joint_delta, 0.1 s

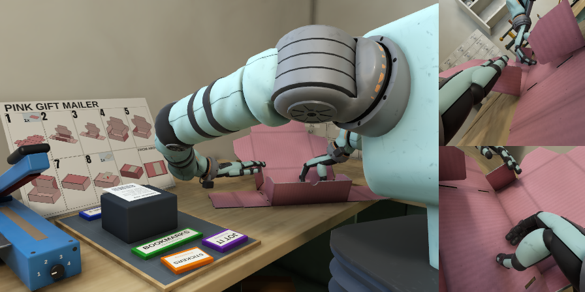R joints 81 55 -88 103 57 -44 81, 541 -85 816, -3 18 -98, 92 40 4, 26, tips 13 20 104, 17 59 105, 4 58 105. L joints 75 40 -87 49 -17 64 51, 607 90 817, 8 -57 -82, -10 81 -58, 25, tips 46 -87 63, 22 -120 80, 4 -129 86. Torso joints 204. Base. Camera -319 511 1118, 92 -34 -17, -34 -94 1

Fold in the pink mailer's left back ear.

R489495501493485506503501t500500500i500500500m500501500 L498506499511497503496499t501500500i501501500m500500500 B500500500
